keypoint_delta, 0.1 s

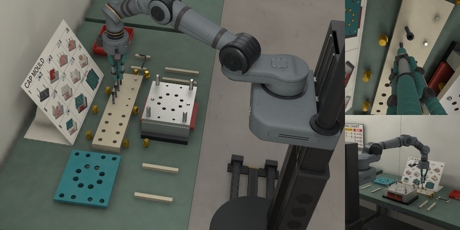R -174 1199 1450, 0 100 0, 63 0 78, 12. Base. Camera 1304, 3 70 72, 100 -4 0

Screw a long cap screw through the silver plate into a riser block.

R504460497505500502497500496 B500500500
